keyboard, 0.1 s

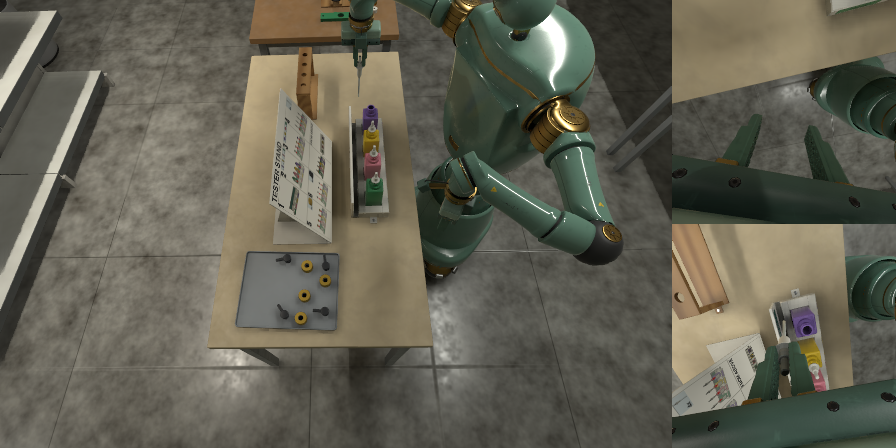R 49 771 958, 0 100 1, 100 0 -1, 13. L 266 861 450, 0 100 -1, 44 1 90, 50. Base. Camera 1071, -3 89 45, 100 3 0

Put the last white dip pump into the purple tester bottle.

R> d10 f1 s10 x4
